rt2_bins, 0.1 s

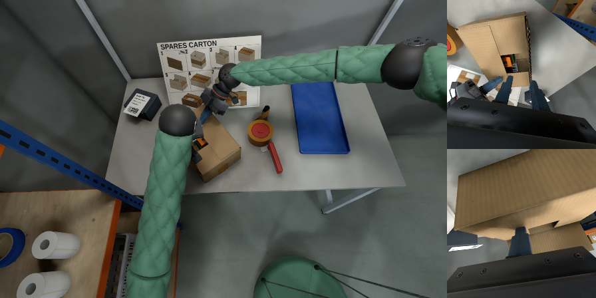R 895 14 120, -8 73 -68, -100 -5 6, 0. L 791 113 230, 35 -4 -94, 27 96 6, 35. Base. Camera 414 157 845, 40 -19 -90, -52 -85 -6

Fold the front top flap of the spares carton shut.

0 128 128 128 128 128 128 254 126 130 128 125 125 140 173 128 128 128
